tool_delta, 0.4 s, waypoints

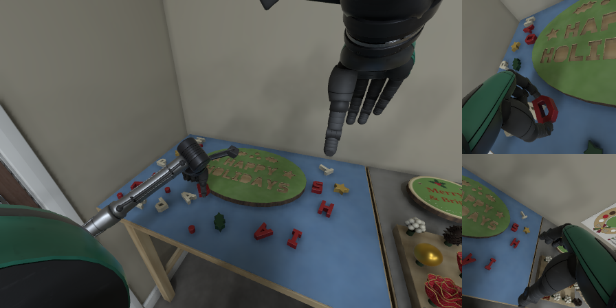R 157 140 271, 0 100 0, 55 0 84, 96, tips 15 -12 123, 21 106 124, 4 106 125, -13 107 122, -28 104 102. L -115 442 484, -1 100 0, 30 0 -96, 29, tips 15 -16 125, 15 -75 125, 6 -44 65, -10 -40 58, -21 -40 52. Base. Head 33 29. Camera 521, -2 55 84, 100 5 0

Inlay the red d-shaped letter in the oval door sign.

R500500501500500500500 L604469499501501549485t501482497i502518497m500499497r499499499l500500500
